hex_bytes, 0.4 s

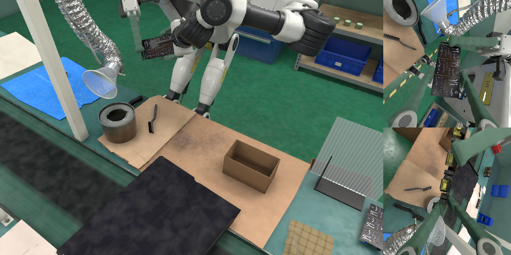R -185 557 924, 17 79 -59, 7 -61 -79, 1. L -81 528 901, -37 59 72, -13 -80 59, 67. Camera 1658, 0 72 69, 100 0 0

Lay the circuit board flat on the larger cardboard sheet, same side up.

7FE7FF7FF800800801FF563358372E8E18668C18A5
